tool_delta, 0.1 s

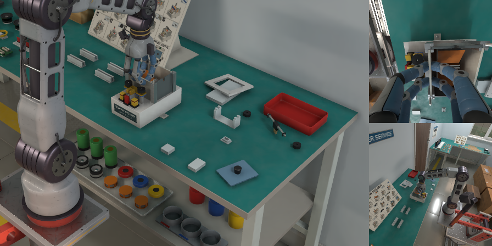R -115 975 1549, -1 100 -1, 66 2 75, 0, tips 18 -7 144, 18 6 144, -18 7 144, -18 -7 144. Base. Camera 1100, 1 59 80, 100 -2 0

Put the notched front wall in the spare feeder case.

R500500503t500500501i500499500m500499500r500501500 B500500500
